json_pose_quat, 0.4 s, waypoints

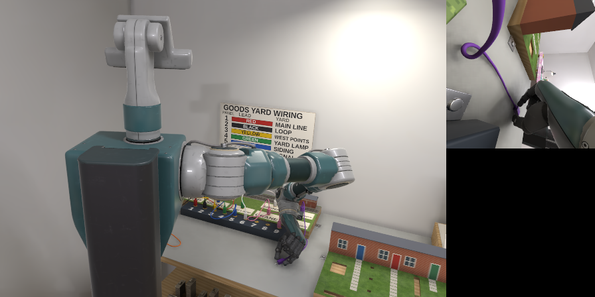R 333 -353 14, -46 53 -71, -76 -66 0, 10, tips 15 29 124, 15 64 126, 7 44 74, -10 41 66, -21 39 59. Camera -616 -199 675, 95 4 -30, 5 -100 2
{"arm": {"position": [0.333, -0.353, 0.014], "rotation": [0.156, -0.841, 0.385, 0.347], "gripper": 0.010, "thumb": [0.015, 0.029, 0.124], "index": [0.015, 0.064, 0.126], "middle": [0.007, 0.044, 0.074], "ring": [-0.010, 0.041, 0.066], "little": [-0.021, 0.039, 0.059]}}

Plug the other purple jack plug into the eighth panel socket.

{"arm": {"position": [0.332, -0.353, 0.013], "gripper": 0.001, "thumb": [0.015, 0.035, 0.124], "index": [0.016, 0.056, 0.126], "middle": [0.007, 0.044, 0.073], "ring": [-0.010, 0.041, 0.065], "little": [-0.021, 0.040, 0.059]}}
